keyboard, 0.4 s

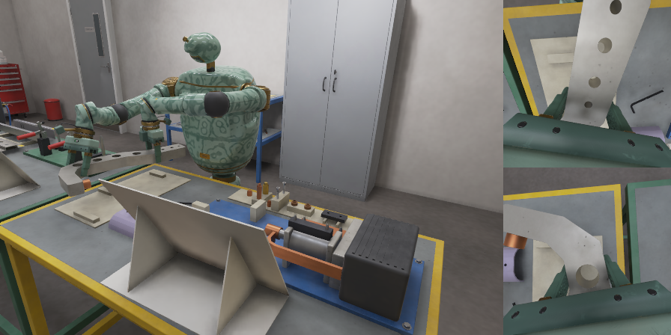R -609 432 1052, -15 91 -39, -94 0 35, 57. L -386 435 1227, 0 100 1, 68 0 -74, 60. Base. Camera 545, 1 36 93, 100 -2 0

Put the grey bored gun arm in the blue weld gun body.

R> w17 e9 x10 L> d27 f1 s23 e10 x10
